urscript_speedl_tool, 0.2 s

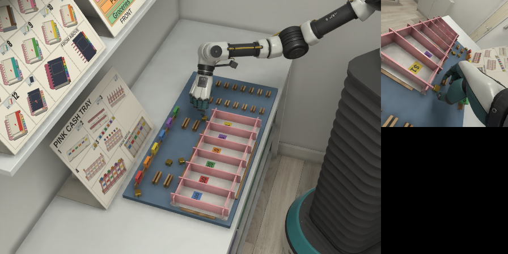R 30 1188 1306, -1 100 -4, -28 -4 -96, 21, tips 15 22 124, 15 72 125, 6 43 73, -10 41 65, -21 39 59. Base. Camera 1261, -2 70 71, 100 2 0

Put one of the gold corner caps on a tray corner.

speedl(in_tool([-0.006, -0.002, 0.059, 0.00, 0.00, 0.00]), a=5)
rq_move(210)
set_thumb([0.000, 0.000, 0.000])
set_index([0.000, 0.000, 0.000])
set_middle([0.000, 0.002, 0.006])
set_ring([0.000, -0.005, -0.001])
set_little([-0.002, 0.000, 0.005])
set_base([0.000, 0.000, 0.00])
